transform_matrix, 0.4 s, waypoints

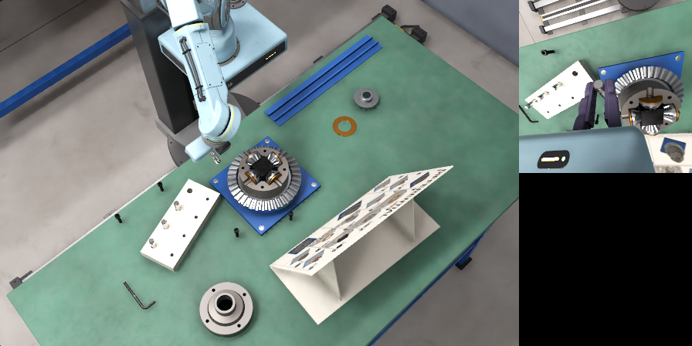R 448 -301 153, -31 0 -95, 1 100 0, 13. Base. Camera 1175 -712 1453, -39 30 -87, 66 75 -4
matrix: -0.951 0.007 -0.310 0.448 0.007 1.000 0.001 -0.301 0.310 -0.001 -0.951 0.153; gripper: 0.013
base: 0.000 0.000 0.000

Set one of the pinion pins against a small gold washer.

matrix: -0.985 0.007 0.175 0.451 0.007 1.000 0.000 -0.247 -0.175 0.001 -0.985 0.149; gripper: 0.009
